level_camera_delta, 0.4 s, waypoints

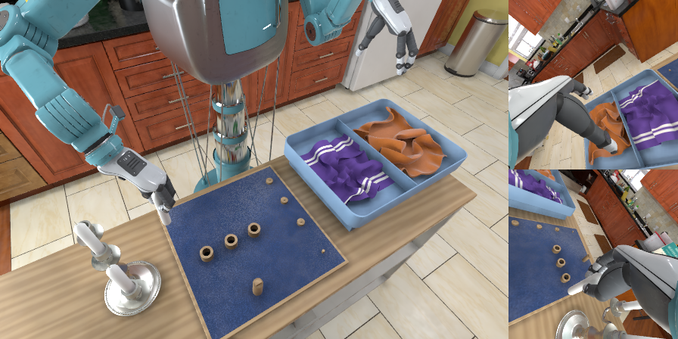R -191 486 332, 0 100 -1, 91 0 -42, 11, tips 15 34 124, 24 60 125, 7 60 125. L 316 341 659, 0 100 0, -69 0 72, 96, tips 15 12 123, 21 -106 124, 4 -106 125. Base. Camera 713, 1 75 66, 100 -2 0

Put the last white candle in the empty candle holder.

R372441468500468501489t503521492i498489496m499490495 L500500500500500500500
